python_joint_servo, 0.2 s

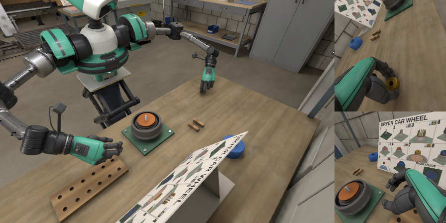R joints 72 69 -62 86 128 -55 1, 557 -255 993, -19 72 -67, 97 26 1, 28, tips 15 25 125, 23 68 126, 6 68 126, -10 41 66, -21 39 60. L joints 58 79 -57 90 115 -62 -60, 487 380 876, 0 0 -100, -50 86 0, 30, tips 15 -21 125, 24 -66 126, 6 -68 126, -10 -40 66, -21 -39 60. Torso joints 232. Base. Camera 942 -367 1471, -53 51 -68, 69 72 0
right.servo_j([1.252, 1.209, -1.090, 1.501, 2.235, -0.954, 0.021])
right.gripper.move(0.028)
right.move_thumb(0.015, 0.025, 0.125)
right.move_index(0.023, 0.068, 0.126)
right.move_middle(0.006, 0.068, 0.126)
right.move_ring(-0.010, 0.041, 0.066)
right.move_little(-0.021, 0.039, 0.060)
left.servo_j([1.012, 1.381, -0.993, 1.577, 2.001, -1.083, -1.048])
left.gripper.move(0.030)
left.move_thumb(0.015, -0.021, 0.125)
left.move_index(0.024, -0.066, 0.126)
left.move_middle(0.006, -0.068, 0.126)
left.move_ring(-0.010, -0.040, 0.066)
left.move_little(-0.021, -0.039, 0.060)
torso.move(0.232)
base.move(0.000, 0.000, 0.000)

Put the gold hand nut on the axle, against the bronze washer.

left.gripper.move(0.014)
left.move_thumb(0.016, -0.035, 0.121)
left.move_index(0.023, -0.059, 0.124)
left.move_middle(0.006, -0.062, 0.123)
left.move_ring(-0.010, -0.040, 0.064)
left.move_little(-0.021, -0.039, 0.058)
